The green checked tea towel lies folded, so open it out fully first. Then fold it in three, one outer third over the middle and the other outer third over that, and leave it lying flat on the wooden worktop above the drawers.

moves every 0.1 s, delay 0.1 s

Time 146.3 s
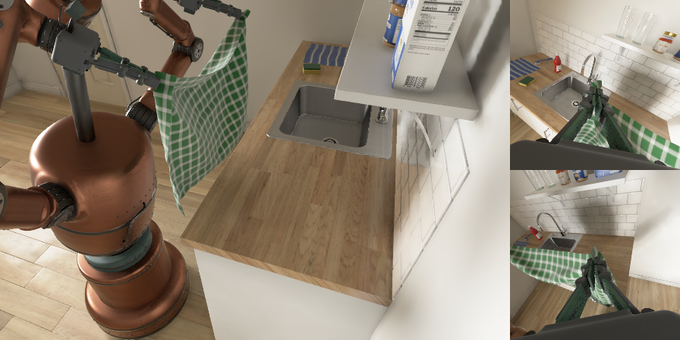C542 R439580419583554514516500401002e369601346 L481581542593537506506500400002e427628592

hold
hold
hold
hold
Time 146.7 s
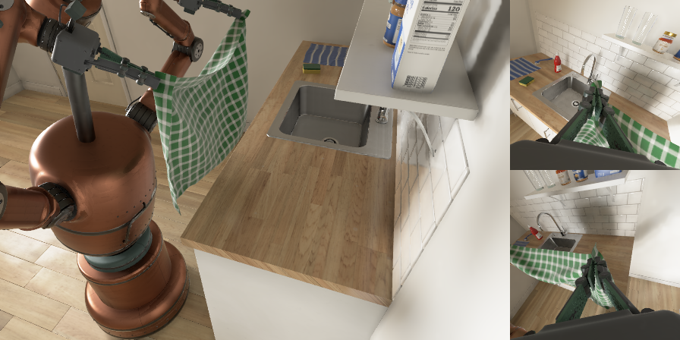C542 R439580419583554514516500401002e369601346 L481581542593537506506500400002e427628592

hold
R495512500500503500500 L495511502
R489525501500507500500 L491525504
R485542502500512500500 L487542507
R483554502500516501500 L487554508501499501500
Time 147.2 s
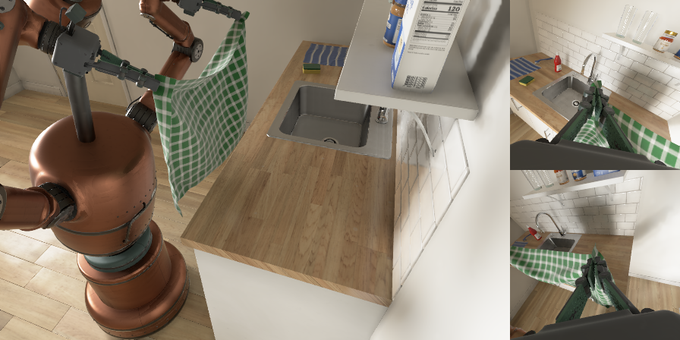C542 R437584419584554511513500401002e367601345 L480585543593536506506500400002e425633595

R489563500500519503500e494498500 L493563507500498503500
R497567498501520506500e501496504 L500568503500498506500
R507569496501520508500e509495509 L509569500499497509500
R514569494501520509500 L515569497498496511500
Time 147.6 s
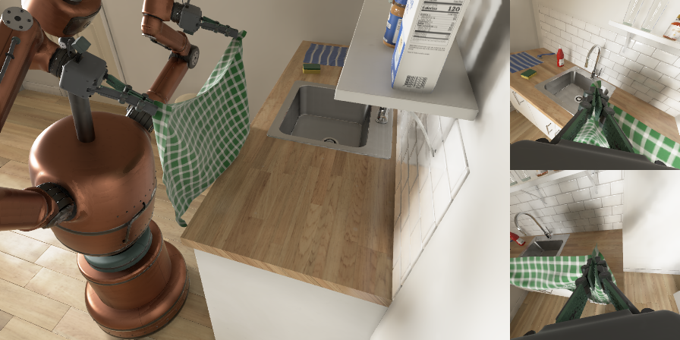C542 R434603419583556495493501400002e367601345 L478604544592539508508500400002e418644602

R523566492502520509500 L523565494498494512500
R530562490503520510500 L530561490497493513500
R538557489504519510500 L537557488497492513500
R543555488504519510500 L541554486497491513500
